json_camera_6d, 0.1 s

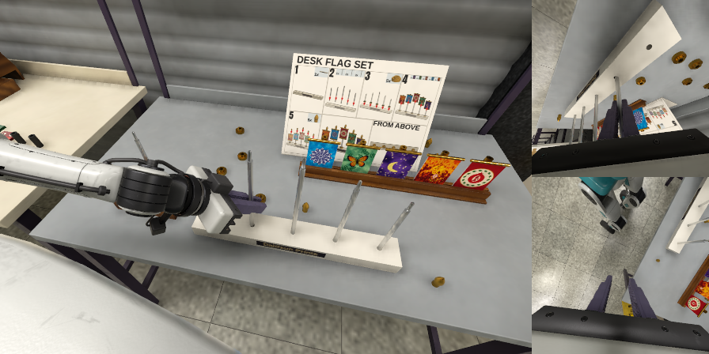R 425 164 147, 0 67 74, -8 -74 67, 38. L -19 62 554, 58 17 79, -56 -62 55, 9. Base. Head 25 48. Camera 558, 0 -67 -74
{"right": {"position": [0.425, 0.164, 0.147], "rotation": [-0.997, 0.058, -0.058, -0.082, -0.741, 0.666], "gripper": 0.038}, "left": {"position": [-0.019, 0.062, 0.554], "rotation": [-0.586, 0.765, 0.266, -0.563, -0.621, 0.546], "gripper": 0.009}, "base": [0.000, 0.000, 0.000], "head": [0.436, 0.836]}

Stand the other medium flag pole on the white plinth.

{"right": {"position": [0.425, 0.164, 0.148], "rotation": [-0.997, 0.058, -0.058, -0.082, -0.741, 0.666], "gripper": 0.038}, "left": {"position": [-0.018, 0.067, 0.554], "rotation": [-0.583, 0.769, 0.261, -0.562, -0.614, 0.553], "gripper": 0.000}, "base": [0.000, 0.000, 0.000], "head": [0.433, 0.835]}
